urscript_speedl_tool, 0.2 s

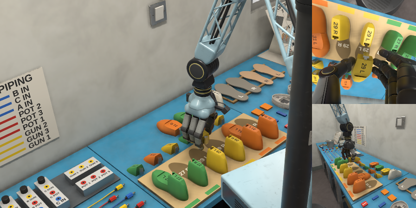R 82 939 1282, -4 100 1, -64 -2 -77, 48, tips 0 -37 178, 30 50 178, 0 34 180, -30 35 179. Camera 1067, -5 53 85, 100 9 0

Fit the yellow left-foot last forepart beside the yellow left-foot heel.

speedl(in_tool([0.084, 0.007, 0.006, 0.00, -0.01, 0.04]), a=5)
rq_move(200)
set_thumb([0.000, 0.000, 0.000])
set_index([0.000, 0.000, 0.000])
set_middle([0.000, 0.000, 0.000])
set_ring([0.000, 0.000, 0.000])
